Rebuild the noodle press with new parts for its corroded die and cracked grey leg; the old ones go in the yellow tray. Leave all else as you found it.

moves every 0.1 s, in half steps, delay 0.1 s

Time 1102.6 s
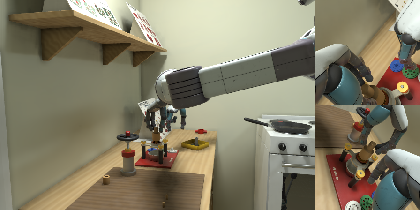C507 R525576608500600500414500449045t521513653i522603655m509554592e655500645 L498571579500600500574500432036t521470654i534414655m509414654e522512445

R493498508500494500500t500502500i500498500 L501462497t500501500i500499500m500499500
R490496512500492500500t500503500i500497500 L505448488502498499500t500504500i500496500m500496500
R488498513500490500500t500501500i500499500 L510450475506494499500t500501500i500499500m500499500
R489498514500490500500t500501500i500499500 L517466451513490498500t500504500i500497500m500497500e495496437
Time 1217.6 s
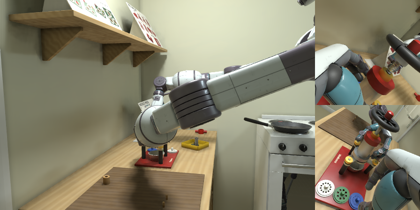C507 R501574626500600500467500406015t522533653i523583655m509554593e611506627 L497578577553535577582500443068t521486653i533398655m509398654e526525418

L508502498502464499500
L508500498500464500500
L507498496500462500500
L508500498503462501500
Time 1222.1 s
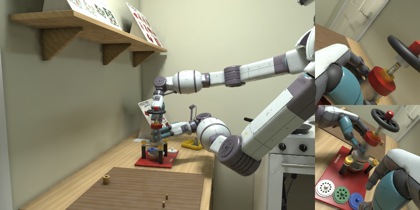C507 R501574626500600500467500406015t522533653i523583655m509554593e611506627 L500578578415534540543500590047t522478653i534410655m509410655e571573472

L495500496500528500500t501477496i499514497m500509497e500524442
L495500496500534500500t503465491i498519495m500515495
L495500496500538500500i498519495m500516495
L494500496501538502500t503465490i498521495m499518495
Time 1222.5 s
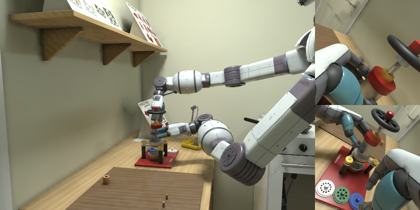C507 R501574626500600500467500406015t522533653i523583655m509554593e611506627 L500579577427535559563500577042t522474653i534412655m509411654e569577456

L494500496501538502500m499517494
L494500496500538500500e464486420
L492500497500540500500i497521494e460478422
L493500499500540500500e464476424
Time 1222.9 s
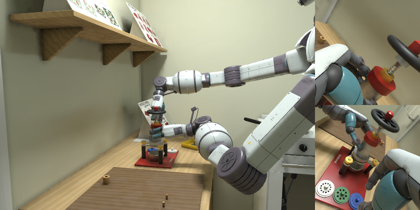C507 R501574626500600500467500406015t522533653i523583655m509554593e611506627 L499579577444535575580500560042t521474653i534412655m509412654e564576444

L493500499500538500500e465474431
L494500501501538502500e464470433
L494500501501538502500e464466438
L494500501500538500500e464462442
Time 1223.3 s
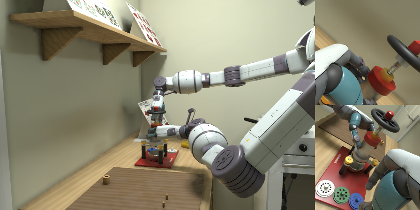C507 R501574626500600500467500406015t522533653i523583655m509554593e611506627 L499579577469534589594500533042t521474653i533412655m508412654e555569425

L494500501500538500500e463458449
L495500503500538500500e463454454
L495502503502538499500e462450461
L495502503500538500500e460446466
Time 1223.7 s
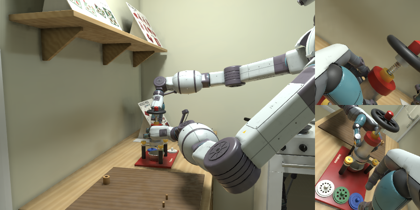C507 R501574626500600500467500406015t522533653i523583655m509554593e611506627 L498579577494534594600500506042t521474653i533412655m508412654e547559415

L496502505500538500500
L496500506500538500500
L496500506500538500500
L496500506500540500500
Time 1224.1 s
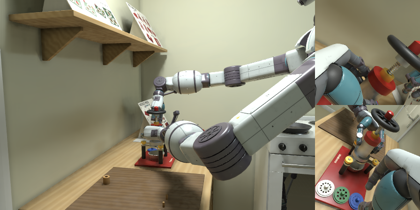C507 R501574626500600500467500406015t522533653i523583655m509554593e611506627 L497579577520534592598500479041t521474653i534412655m508412653e538547411

L497500508500538500500
L497502508500538500500
L498502510498538501500
L498500510498538501500
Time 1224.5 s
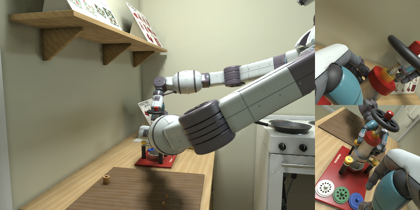C507 R501574626500600500467500406015t522533653i523583655m509554593e611506627 L497579577541533585590500456041t521474653i534412655m509412653e531535413

L498500510498538501500
L498500510498538501500
L500500509498538501500e484464565
L500500509498536501500m500516496
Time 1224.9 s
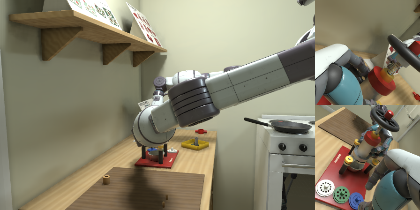C507 R501574626500600500467500406015t522533653i523583655m509554593e611506627 L496579577565534568572500431041t521474653i533412655m508412653e523519427

L500500509500532500500
L502500508500526500500
L503500505500518500500
L505500504498512501500
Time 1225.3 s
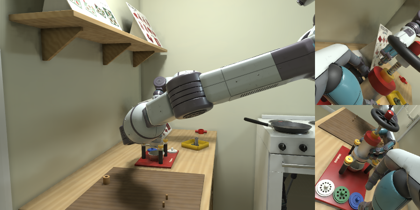C507 R501574627500600500467500406015t522533653i523583655m509554593e611506627 L496579578577534555558500418041t521474653i534412655m509412654e523517438

hold
L505500502500502500500
hold
hold
hold
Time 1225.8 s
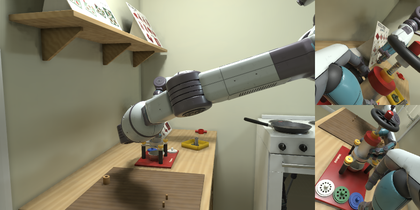C507 R501574627500600500467500406015t522533653i523583655m509554593e611506627 L496578578578534552556500417041t521474653i534412655m509412654e523517440

L502498499
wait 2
Lt505465489
Lt503475494i499515496m499511497
Lt501493499i500505499m500503499
Lt500501500i499500500m501500500
Li499500500m501500500
Lt500501500i500500499
Lt500501500i500500499m499500500
Lt500504500i500498500m500498500
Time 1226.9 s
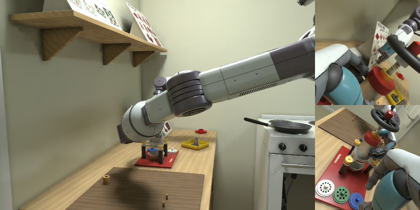C507 R501574626500600500467500406015t522533653i523583655m509554593e611506627 L496578577578534552556500417047t520476653i534408655m509409654e523517440

Lt501506500i500494500m500494500
Lt501508500i500490500m500489500
Lt501507500m500489500
Li500496500m500495500
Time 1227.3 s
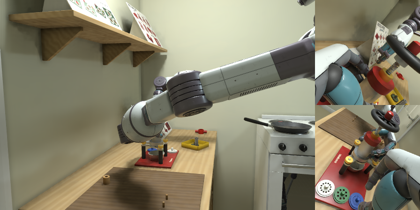C507 R501574626500600500467500406015t522533653i523583655m509554593e611506627 L496578577578534552556500417064t521483653i533399655m509398654e523517440

Lt500502500m500501500
L500502500500498500500t500501500m500501500
L502502499500490500500
L506502499500482500500t500501500i500499500
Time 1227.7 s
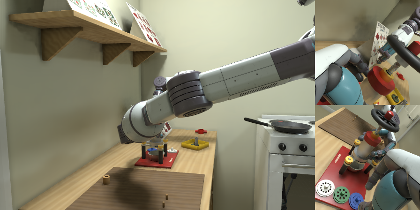C507 R501574626500600500467500406015t522533653i523583655m509554593e611506627 L496579578577534554558500419067t521486653i533398655m509398654e523517438

L507500496500472500500
L506498495500466500500
L507500492500462500500
L508500494500462500500
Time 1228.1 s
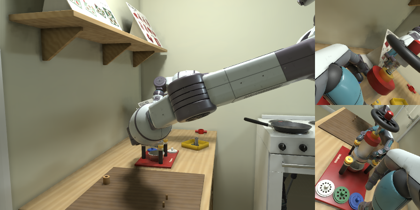C507 R501574626500600500467500406015t522533653i523583655m509554593e611506627 L497579577562534570575500434068t521486653i533398655m509398654e523520425

L507500496500464500500
L508500498503464501500
L510502497503462501500
L510504497500462500500
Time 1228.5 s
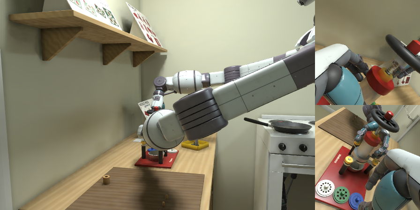C507 R501574626500600500467500406015t522533653i523583655m509554593e611506627 L498579577541534585590500456068t521486653i533398655m509398654e529532414

L508498498500462500500
L508500498502462499500
L508502498502462499500e559592501
L507502501501462502500e556582512
